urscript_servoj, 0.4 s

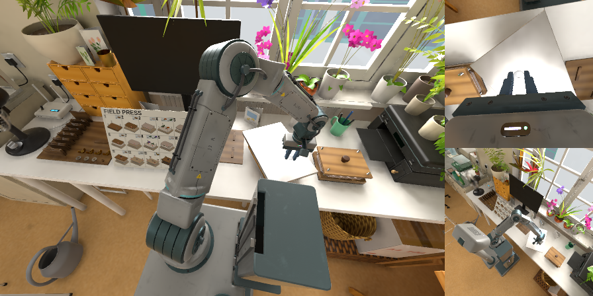R joints 102 40 -41 103 34 50 -69, -279 -382 168, 0 0 -100, 100 1 0, 22. Torso joints 505. Base. Head -80 53. Camera -64 77 774, 10 -60 -80, -99 -17 0
servoj([1.7791, 0.6995, -0.7113, 1.7931, 0.5853, 0.8701, -1.2036])
rq_move(204)
set_torso([0.505])
set_base([0.000, 0.000, 0.0000])
set_head([-1.4000, 0.9191])

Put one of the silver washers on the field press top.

servoj([2.0618, 0.9226, -0.6538, 1.3420, 0.5897, 1.0697, -1.2689])
rq_move(255)
set_base([0.000, 0.000, 0.0004])
